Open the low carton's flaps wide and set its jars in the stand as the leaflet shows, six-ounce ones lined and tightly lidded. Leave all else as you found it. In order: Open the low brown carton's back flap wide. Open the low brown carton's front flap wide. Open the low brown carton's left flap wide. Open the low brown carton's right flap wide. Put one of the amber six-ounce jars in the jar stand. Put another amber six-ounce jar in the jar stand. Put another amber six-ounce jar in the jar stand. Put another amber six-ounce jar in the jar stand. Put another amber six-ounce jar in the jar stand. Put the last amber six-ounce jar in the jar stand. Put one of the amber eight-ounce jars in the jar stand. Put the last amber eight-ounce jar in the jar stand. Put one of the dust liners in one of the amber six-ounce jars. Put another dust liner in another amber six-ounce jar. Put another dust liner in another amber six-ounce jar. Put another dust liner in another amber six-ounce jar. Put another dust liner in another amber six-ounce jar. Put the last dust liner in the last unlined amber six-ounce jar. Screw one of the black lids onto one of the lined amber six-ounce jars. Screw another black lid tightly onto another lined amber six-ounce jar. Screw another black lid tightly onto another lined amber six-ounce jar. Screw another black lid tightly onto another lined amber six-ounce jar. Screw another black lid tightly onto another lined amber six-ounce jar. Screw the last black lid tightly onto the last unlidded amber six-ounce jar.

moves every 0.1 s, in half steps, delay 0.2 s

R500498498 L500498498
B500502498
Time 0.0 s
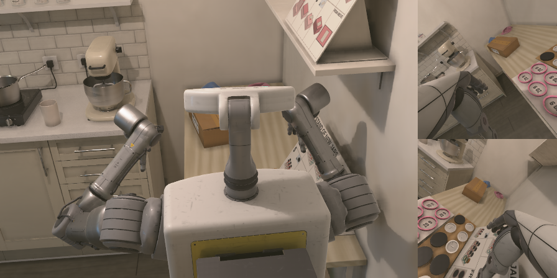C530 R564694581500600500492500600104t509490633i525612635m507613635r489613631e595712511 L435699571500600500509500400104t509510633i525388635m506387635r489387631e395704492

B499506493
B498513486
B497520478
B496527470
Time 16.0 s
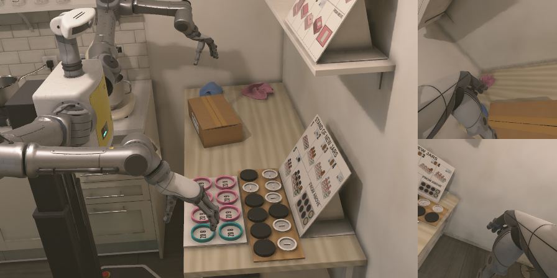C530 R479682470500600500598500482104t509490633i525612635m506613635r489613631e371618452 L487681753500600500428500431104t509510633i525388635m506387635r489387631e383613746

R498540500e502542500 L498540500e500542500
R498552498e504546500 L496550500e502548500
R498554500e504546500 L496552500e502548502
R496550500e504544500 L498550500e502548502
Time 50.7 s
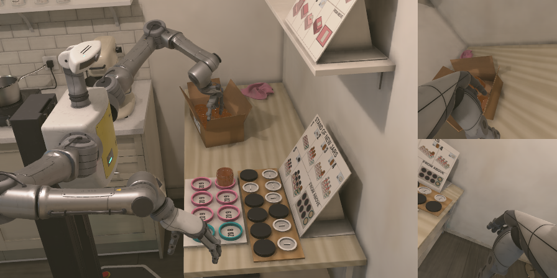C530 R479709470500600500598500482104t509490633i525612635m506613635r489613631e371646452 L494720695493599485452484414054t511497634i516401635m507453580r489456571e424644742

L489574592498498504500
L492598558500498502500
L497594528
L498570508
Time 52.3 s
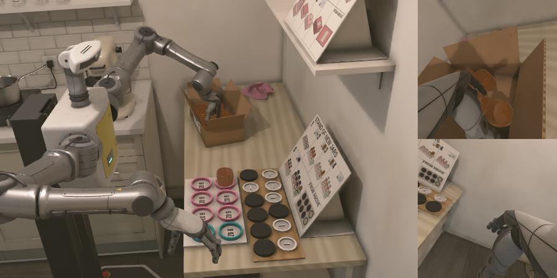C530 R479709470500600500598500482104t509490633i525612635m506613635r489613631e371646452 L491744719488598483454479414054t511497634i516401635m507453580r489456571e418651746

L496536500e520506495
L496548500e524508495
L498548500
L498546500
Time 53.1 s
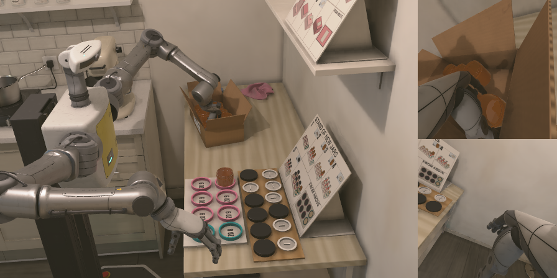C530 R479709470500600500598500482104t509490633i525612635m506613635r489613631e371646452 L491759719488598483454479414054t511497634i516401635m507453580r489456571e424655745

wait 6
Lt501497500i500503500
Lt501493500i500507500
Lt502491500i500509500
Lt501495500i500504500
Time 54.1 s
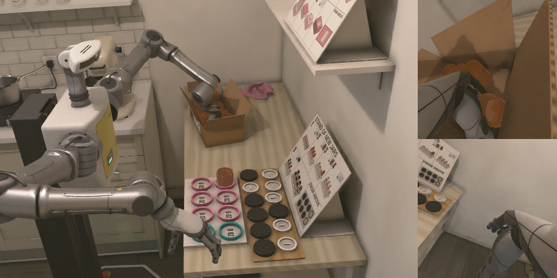C530 R479709470500600500598500482104t509490633i525612635m506613635r489613631e371646452 L491759719488598483454479414049t511494634i516404635m507453580r489456571e424655745

Lt500490500i500510500m500500499r500500499
Lt501476498i502524498m500500497r500500497
Lt503463493i504537493m500500496
Lt502463492r500500497
L498486502t503462492i503538491m500500497r500500497
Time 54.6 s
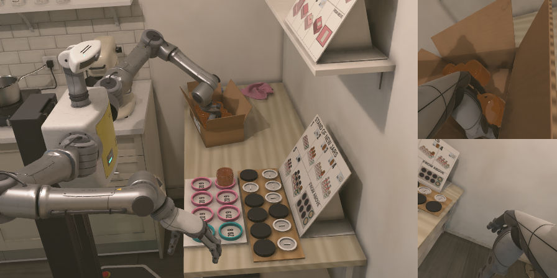C530 R479709470500600500598500482104t509490633i525612635m506613635r489613631e371646452 L491759719488598483454479414042t512489634i516409636m507453579r489456570e424655745

L498464502t503463492m500500497r500500497
L498434500t503463492m500500497r500500497
L498410498t503463492m500500497r500499497
L496394498t503463492m500500497r500499497
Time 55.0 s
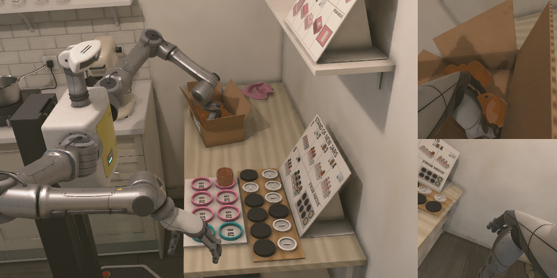C530 R479709470500600500598500482104t509490633i525612635m506613635r489613631e371646452 L491756719488598483454479414040t512488634i517410636m507453574r489456566e423654746

L496388496t503463492m500500497r500499497
L495384484t503463492m500500497
L495382466t503463492m500499498r500499498
L492392440500502502500t503463492m500499498e508470488
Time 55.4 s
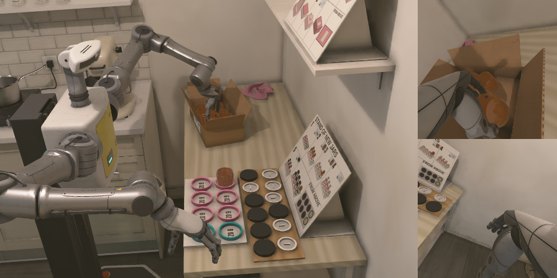C530 R479709470500600500598500482104t509490633i525612635m506613635r489613631e371646452 L491732718489598483453480414040t512488634i517410636m507453570r489455562e412648747

L487416410t503463492m500499499r500499499
L484446385t503463492
L481476371t503463492
L479496365498502502500t503463492
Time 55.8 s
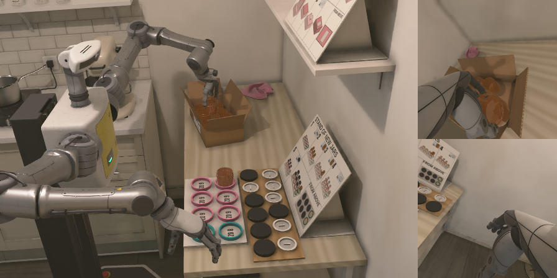C530 R479709470500600500598500482104t509490633i525612635m506613635r489613631e371646452 L489713704489598483453480414041t512488634i517410636m507452568r489454560e417643744

L479506365t503463492e602478442
L479514367t503463492e607478430
L477526367500502500500t503463492
L477536369t503463492
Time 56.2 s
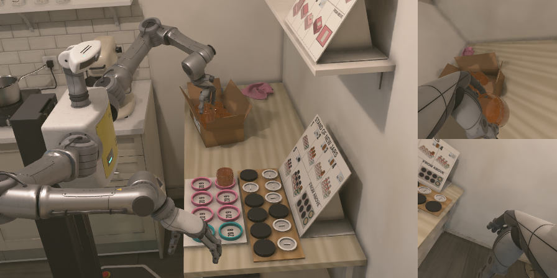C530 R479709470500600500598500482104t509490633i525612635m506613635r489613631e371646452 L486712681488598483452480414041t512488634i517410636m507452568r489454560e431640737

L479540371t503463492
L479542371t503463492e610510386
L479544371498502502500t503463492e601514374
L480550383t503463492e585522379
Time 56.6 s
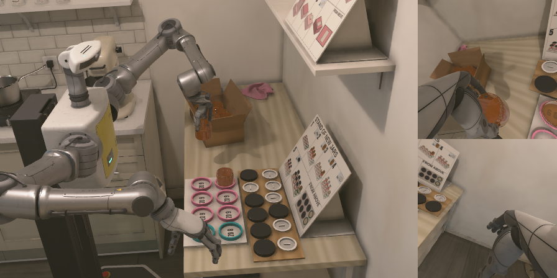C530 R479709470500600500598500482104t509490633i525612635m506613635r489613631e371646452 L482718653489598484452481415041t512488634i517410636m507452568r489454560e455638719

L482564405t503463492
L488580434t503463492
L493588468t503463492
L496586492t503463492
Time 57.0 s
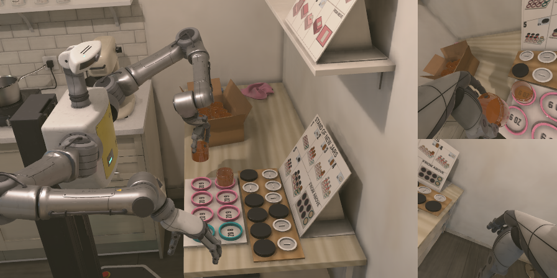C530 R479709470500600500598500482104t509490633i525612635m506613635r489613631e371646452 L479729629487598485451480415041t512488634i517410636m507452568r489454560e473643694

L498572502t503463492
L498550504t503463492
L498522502t503463492
Lt503463492
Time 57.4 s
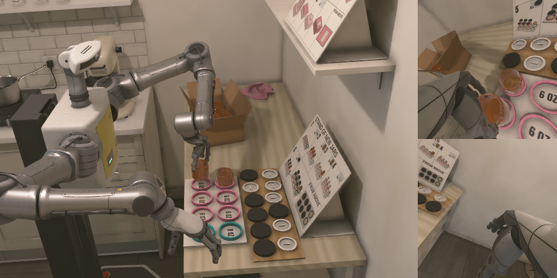C530 R479709470500600500598500482104t509490633i525612635m506613635r489613631e370646452 L478747625487598484451479415041t512488634i517410636m507452568r489454560e480656686

Lt503463492
Lt503463492
Lt503463492
Lt504463492
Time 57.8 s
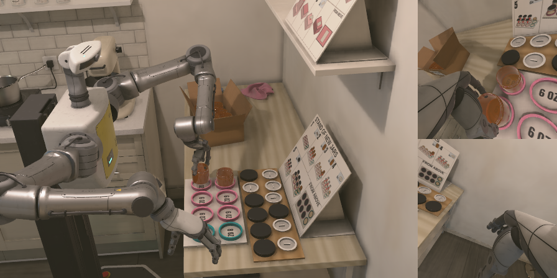C530 R479709470500600500598500482104t509490633i525612635m506613635r489613631e370646452 L478749625487598483451479415041t512488634i517410636m507452568r489454560e481657686

L498500504t504463492
Lt504463492
Lt504463492
L498498502t504463492
Lt504463492
L498500502t504463492
L498508502502500500500t504463492
L498520502t504463492
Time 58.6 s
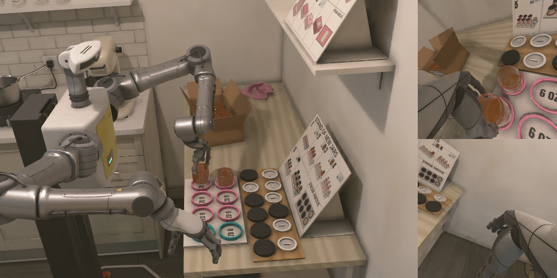C530 R479709470500600500598500482104t509490633i525612635m506613635r489613631e370646452 L478749625487598483451479415041t512488634i517410636m507452568r489454560e480657686

L498524502502500502500t504463492
L498524502t504463492
L498524502t504463492
L498522502t504463492
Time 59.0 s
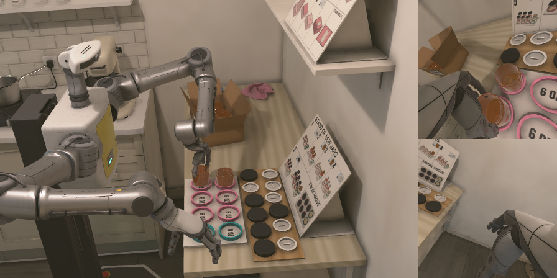C530 R479709470500600500598500482104t509490633i525612635m506613635r489613631e370646452 L478753625486598485451480415041t512488634i517410636m507452568r489454560e482660685

L498512502t504463492
Lt504463492
L496502502t504462491
Lt504462491
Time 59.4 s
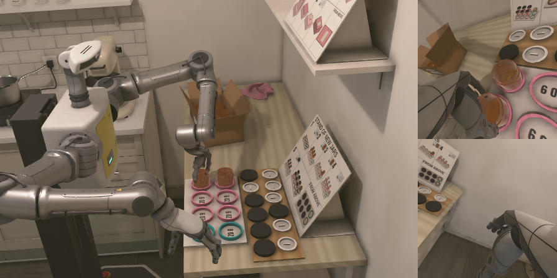C530 R479709470500600500598500482104t509490633i525612635m506613635r489613631e370646452 L478756625487598485451480415041t512488634i517410636m507452568r489454560e482662684

Lt503471495i502529495
Lt500490500i500510500
Lt500501500i500499500
hold
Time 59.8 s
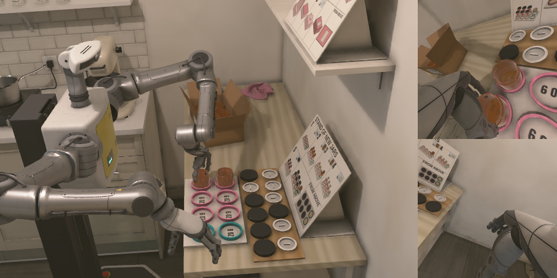C530 R479709470500600500598500482104t509490633i525612635m506613635r489613631e371646452 L478757625487598485451481415041t512488634i517410636m507452568r489454560e482662684

Li500499500
Lt500499500
Lt500502500i500498500
Lt499506500i500493500m500501504r500501503
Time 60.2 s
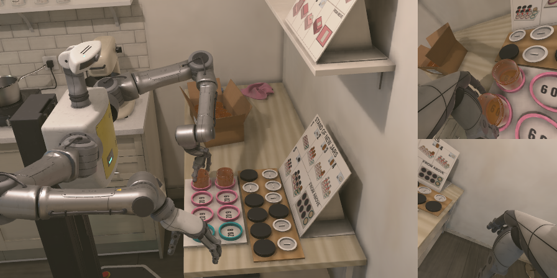C530 R479709470500600500598500482104t509490633i525612635m506613635r489613631e371646452 L478757625487598485451480415045t512491634i517407636m507452568r489454560e482662684

Lt499507500i500492500m500501507r500501506
Lt499504500i499496500m500502508r500501506
L498494502m500500507r500501506
L498476502m500500505r500501505
L498454506i500501500r500501504e492462506
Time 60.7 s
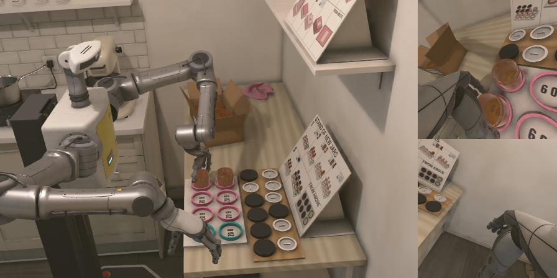C530 R479709470500600500598500482104t509490633i525612635m506613635r489613631e370646452 L478757625486598485451480415054t511497634i516400636m507454576r489455566e482662684

L501434530502500498500r500501502
L504422558502498498500m500500501
L503426586504498498500
L504432606504496498500
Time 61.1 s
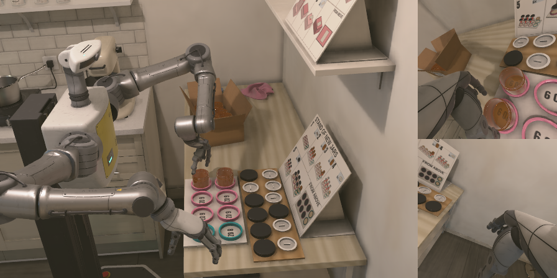C530 R479710470500600500598500482104t509490633i525612635m506613635r489613631e371645452 L479745631488598486452481414053t511497634i516401636m507453580r489457571e478652691

L506436614506496498500
L506438614506496498500
L506438614506496498500
L506442616506496498500
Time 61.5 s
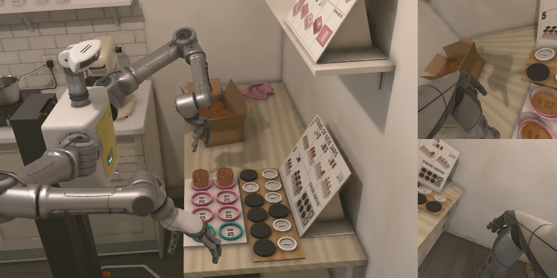C530 R479709470500600500598500482104t509490633i525612635m506613635r489613631e371645452 L480731653490599488453485413053t511497634i516401636m507453580r489457571e462642713

L509454620508496498500e397482584
L509468624508496498500e397492574
L509482628508496498500e398504568
L509492630508494498500e404512562
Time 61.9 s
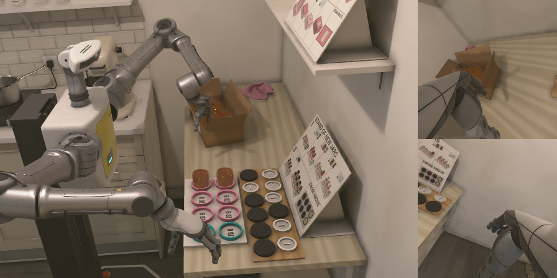C530 R479709470500600500598500482104t509490633i525612635m506613635r489613631e371646452 L481722674491599491455488411053t511497634i516401636m507453580r489457571e446639728

L507498630506494498500
L507502630506496496500
L507510628508496496500
L509522626508496498500
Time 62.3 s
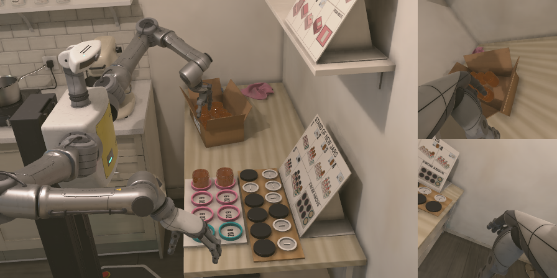C530 R479709470500600500598500482104t509490633i525612635m506613635r489613631e371646452 L483721704493600495458492409053t511497634i516401636m507453580r489457571e419642743

L509540620506496498500
L508558614
L508572600504498496500
L505576580
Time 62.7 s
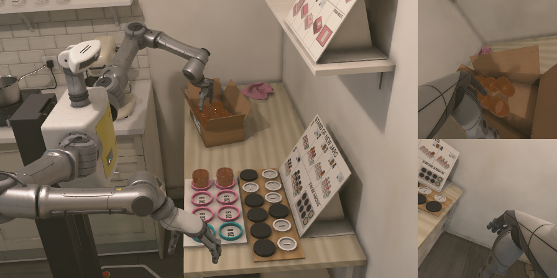C530 R479709470500600500598500482104t509490633i525612635m506613635r489613631e371646452 L485727726494600498460495408053t511497634i516401636m507453580r489457571e409646747

L502570546504500498500
L501556516e528504495
L500532500
L500510498
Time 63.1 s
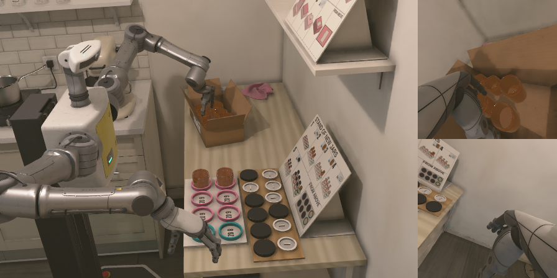C530 R479709470500600500598500482104t509490633i525612635m506613635r489613631e371646452 L486743740494600499461497408053t511497634i516401636m507453580r489457571e409649748

hold
hold
hold
hold
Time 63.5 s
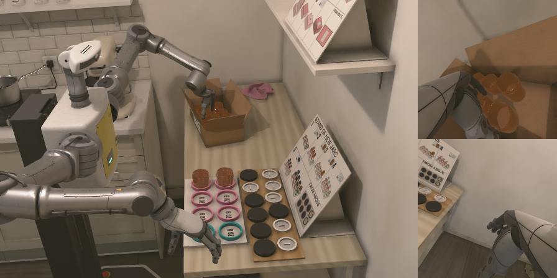C530 R479709470500600500598500482104t509490633i525612635m506613635r489613631e371646452 L486744740495600500461498408053t511497634i516401636m507453580r489457571e409649748

L500500498
hold
hold
hold
L498516500
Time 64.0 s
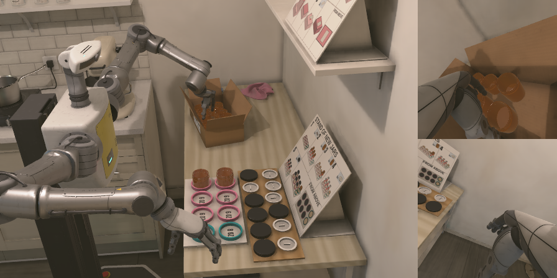C530 R479709470500600500598500482104t509490633i525612635m506613635r489613631e371646452 L486744740495600500461498408053t511497634i516401636m507453580r489457571e410649748

L498536498
L498548498
L500548500
L498544502
